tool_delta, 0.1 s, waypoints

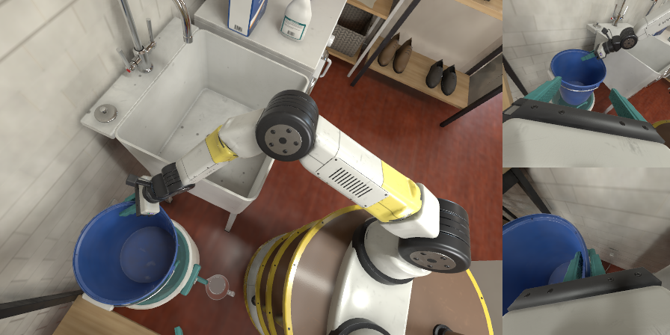R -289 821 170, -70 68 -19, -23 4 97, 18. L -121 645 -159, -34 51 79, 92 0 39, 110. Camera 1038, 13 92 38, 99 -14 0

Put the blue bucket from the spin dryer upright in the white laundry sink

R499500499500501501482 L500500500499501500500
